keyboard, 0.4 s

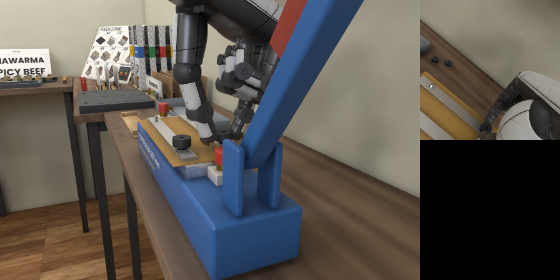R 16 103 376, -2 100 1, 88 1 47, 5, tips 22 48 177, 22 87 178, 9 63 91, -14 59 81, -30 59 73. Base. Camera 205, 0 31 95, 100 0 0

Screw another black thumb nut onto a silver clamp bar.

> a1 f1 e24 x5 middle 0 1 -1 ring 0 1 -1 little 0 1 -1
